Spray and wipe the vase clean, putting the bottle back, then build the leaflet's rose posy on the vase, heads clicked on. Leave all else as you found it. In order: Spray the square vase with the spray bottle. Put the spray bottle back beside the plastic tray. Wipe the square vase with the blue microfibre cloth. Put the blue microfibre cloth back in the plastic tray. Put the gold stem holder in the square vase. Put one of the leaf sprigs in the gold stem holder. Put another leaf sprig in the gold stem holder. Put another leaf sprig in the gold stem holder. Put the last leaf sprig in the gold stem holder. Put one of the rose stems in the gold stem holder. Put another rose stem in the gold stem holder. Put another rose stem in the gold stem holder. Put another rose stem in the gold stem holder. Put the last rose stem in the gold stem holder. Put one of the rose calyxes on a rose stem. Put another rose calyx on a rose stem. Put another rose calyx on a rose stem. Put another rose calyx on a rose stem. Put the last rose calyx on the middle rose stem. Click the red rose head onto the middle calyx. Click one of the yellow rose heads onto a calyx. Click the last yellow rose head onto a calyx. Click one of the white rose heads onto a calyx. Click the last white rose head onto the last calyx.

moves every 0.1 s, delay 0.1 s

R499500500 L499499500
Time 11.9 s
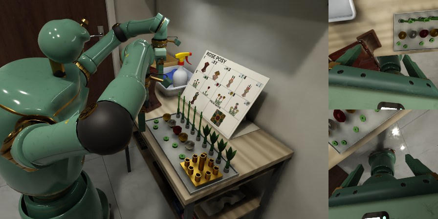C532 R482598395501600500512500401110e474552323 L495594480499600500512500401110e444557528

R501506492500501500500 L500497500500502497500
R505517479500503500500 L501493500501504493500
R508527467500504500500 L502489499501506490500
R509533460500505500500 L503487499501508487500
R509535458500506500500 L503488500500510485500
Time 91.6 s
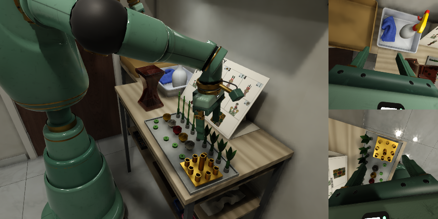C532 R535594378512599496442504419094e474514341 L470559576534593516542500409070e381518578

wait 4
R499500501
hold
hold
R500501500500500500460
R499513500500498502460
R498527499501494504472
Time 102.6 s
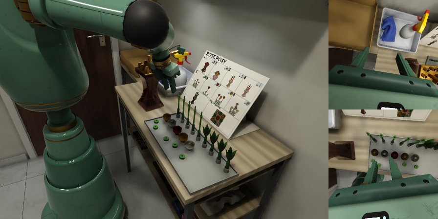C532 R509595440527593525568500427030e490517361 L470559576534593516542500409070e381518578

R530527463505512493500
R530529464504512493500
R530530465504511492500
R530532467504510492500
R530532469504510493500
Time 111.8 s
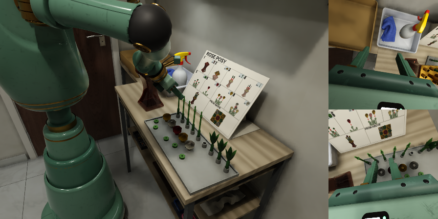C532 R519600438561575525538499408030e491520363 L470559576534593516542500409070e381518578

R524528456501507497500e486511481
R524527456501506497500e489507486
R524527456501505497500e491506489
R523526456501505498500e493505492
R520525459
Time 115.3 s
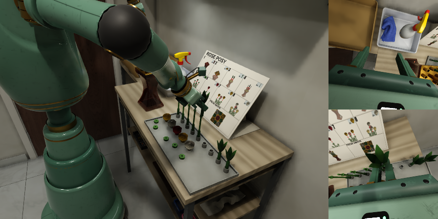C532 R538597421565571528541499409011e481518349 L470559576534593516542500409070e381518578

R477468542500490500500
R477472544500490500500
R476476545500490500500
R475482547500491500500e519494527
R474486548501491500500e520494533
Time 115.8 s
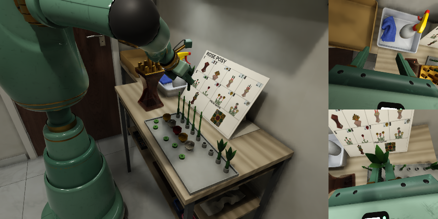C532 R526582442559571539557498418011e487514355 L470559576534593516542500409070e381518578

R472490548500491500500e520496538
R470493547500491500500e519496541
R468494546500492500500
R467493545500493500500
R465493544500495500500
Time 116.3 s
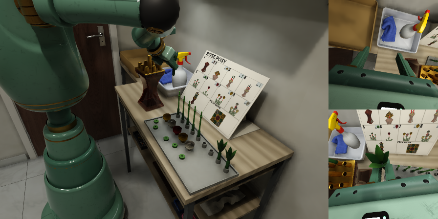C532 R511577467552571548569498427011e497511375 L470559576534593516542500409070e381519578

R464494542e509500552
R466494539501499500500e505498552
R471495534
R480500522
R489504511
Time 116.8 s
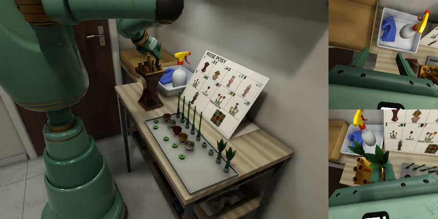C532 R493574489550570550572499430011e500512402 L470559576534593516542500409070e381518578

hold
R499501500
hold
hold
R499503501
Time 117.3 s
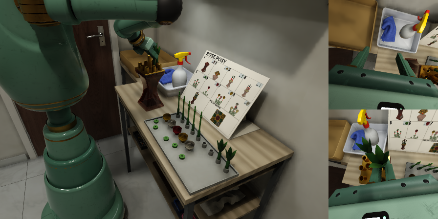C532 R490575492550570551572499431011e500513406 L470559576534593516542500409070e381518578

R498507501
R498509501
R499508500
R499505499
hold
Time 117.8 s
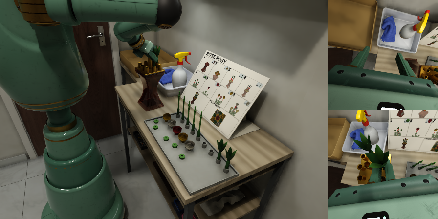C532 R490579492550570551572499430011e500516407 L470559576534593516542500409070e381518578

R500500500
hold
hold
hold
hold
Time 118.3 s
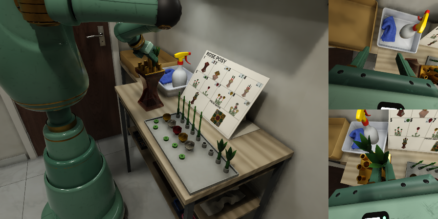C532 R490579492550570551572499431011e500516407 L470559576534593516542500409070e381518578

R499509499
R499517499
R500514499
R500505500500500500514
R499500499499500500510
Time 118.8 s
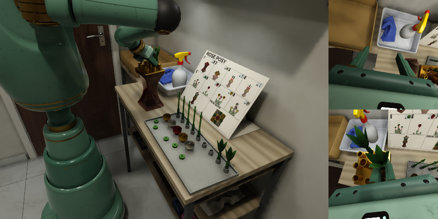C532 R490584492550570551572499430019e499520408 L470559576534593516542500409070e381518578

hold
R500499500
R499498499
R492488492e501492497
R485478484e502485493
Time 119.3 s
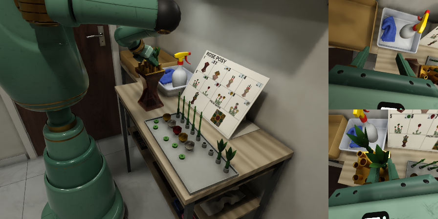C532 R489583492550571550572498430021e499519408 L470559576534593516542500409070e381518578

R483476483
R486481485
R495491485500502500500
R506501483500505500500
R517512475499509501500
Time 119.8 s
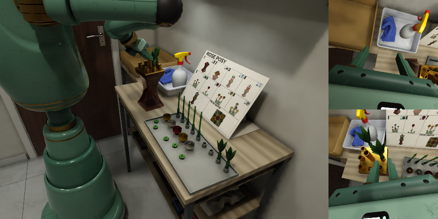C532 R484575482551571549570499428021e500514402 L470559576534593516542500409070e381518578

R526519465499513501500e499508472
R531522458499517501500e498508468
R531522457499518501509e496508469
R530521458498519502500
R528520459499519502500
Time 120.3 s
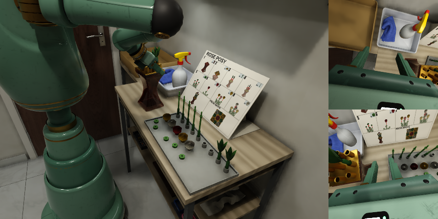C532 R498585464560573533549499413030e499518389 L470559576534593516542500409070e381518578

R527518459499519502500
R527517459499519502500e494503477
R526516460499519502500e495499481
R526515461499519502500
R525515461500519502500
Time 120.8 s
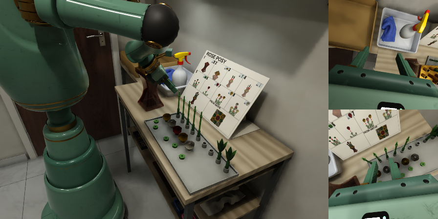C532 R513595443565576510516499401030e496521376 L470559576534593516542500409070e381518578

R524516461500519502500
R524516460500519502500
R525516460500519502500e495500489
R526517461500519502500e496499490
R526518460500519502500e497501493
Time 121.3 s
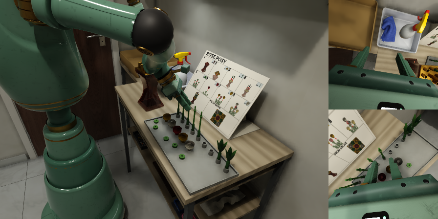C532 R527604422561578488482500402030e493522367 L470559576534593516542500409070e381518578

R526520460501518502500e497504495
R527523460501518502500e498505498
R528527462501518502500
R527530466501516502500
R523529474501512501500
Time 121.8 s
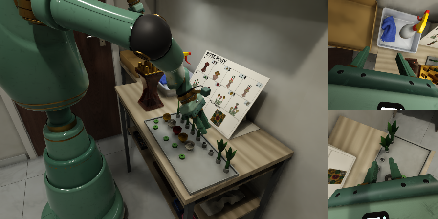C532 R542616401551581471450500413030e492524366 L470559576534593516542500409070e381518578

R518526482501508500500
R510515491
R502505498
R499500501500500500500
hold
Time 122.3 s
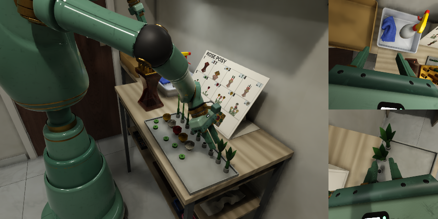C532 R548625395547582466442500419030e492530371 L470559576534593516542500409070e381518578

hold
R506511496
R512522491
R513524489
R510518492
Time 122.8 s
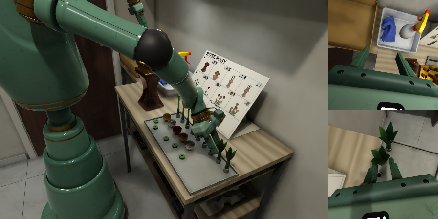C532 R552631392547582466441500419030e492533373 L470559576534593516542500409070e381518578

R505510495
hold
hold
R500499500
hold
R500499500500500500470
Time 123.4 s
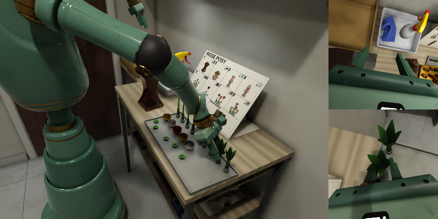C532 R554635391547582466442500419030e492537376 L470559576534593516542500409070e381518578

hold
hold
hold
R500493500e502493498
R500481500e502485492
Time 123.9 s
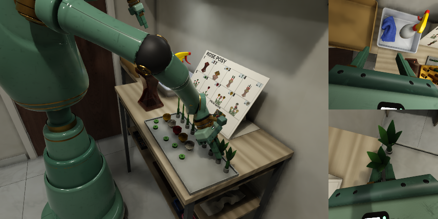C532 R554635391547582466442500419010e492537376 L470559576534593516542500409070e381518578

R498475501e501483488
R494479504
R488481512500498500500
R481475523500496500500
R475470531500493500500
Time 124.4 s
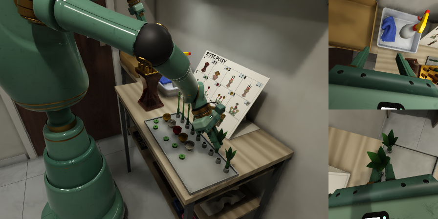C532 R550624394548582467443500418010e493530371 L470559576534593516542500409070e381518578

R472468535499490500500
R472467536499488500500e501485496
R473467536499486500500e502485498
R474467537500485501500e502486499
R474467537500485501500
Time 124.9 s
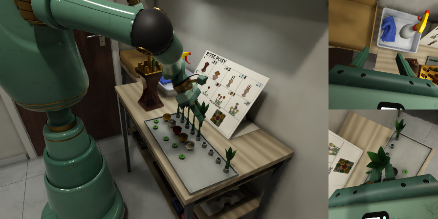C532 R536606413554581478462500408011e492522367 L470559576534593516542500409070e381518578

R474465537499485500500
R474465537499485500500
R475464538500484500500
R476465539500483500500
R477465539500484500500e507484518
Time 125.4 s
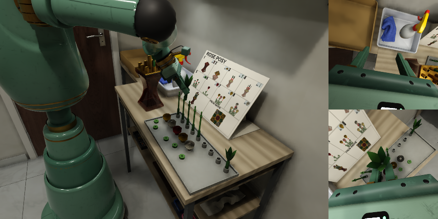C532 R522588432558581493489499401010e494516369 L470559576534593516542500409070e381518578

R476465540499485500500e509481523
R476466540500485500500e508481525
R476468541500486500500
R476469542500487500500
R476470543500488500500
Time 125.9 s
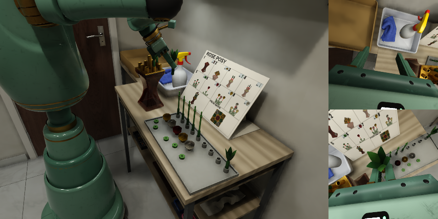C532 R510570453558581509516499401011e498507380 L470559576534593516542500409070e381518578

R475473544500491500500
R475476544500495500500
R475478545
R475481547
R474486547
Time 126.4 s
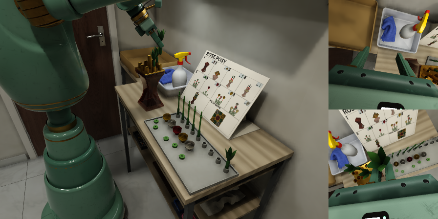C532 R496557477557581514527498404011e499496404 L470559576534593516542500409070e381518578

R474491548
R474499547
R475510545
R479522539e485519542
R484534530e489529533
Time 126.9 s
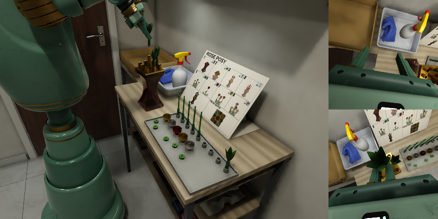C532 R483557502557581514527498404010e490491433 L470559576534593516542500409070e381518578

R490540519e493533522
R495542509
R498531502
R499516499
hold
